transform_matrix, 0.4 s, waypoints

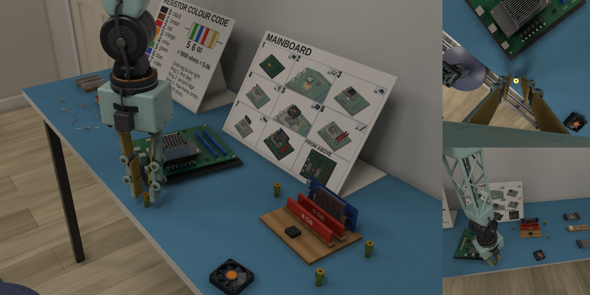R 435 -381 50, 0 0 -100, 55 -84 0, 32. Camera 75 -1125 632, 52 68 -51, 79 -61 0
matrix: 0.838 0.546 -0.001 0.435 0.546 -0.838 0.001 -0.381 -0.001 -0.001 -1.000 0.050; gripper: 0.032

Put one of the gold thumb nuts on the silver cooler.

matrix: 0.838 0.546 0.001 0.435 0.546 -0.838 0.002 -0.382 0.002 -0.001 -1.000 0.047
